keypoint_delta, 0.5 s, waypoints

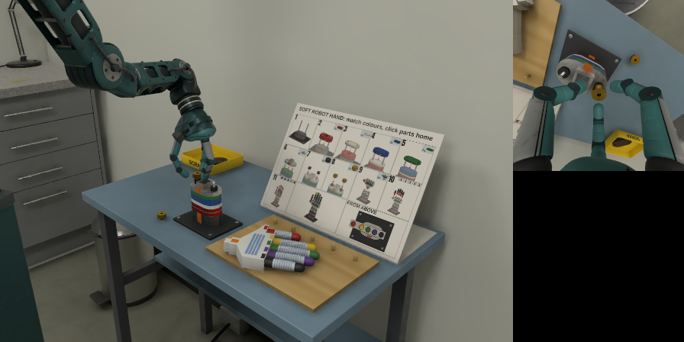R -152 454 1117, -1 100 0, -67 -1 75, 42, tips 0 -29 153, 25 15 152, -25 14 152. Base. Camera 590, 0 38 93, 100 1 0

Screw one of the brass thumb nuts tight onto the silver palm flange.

R500500500513500561485500437t500500500i500500500m499501500
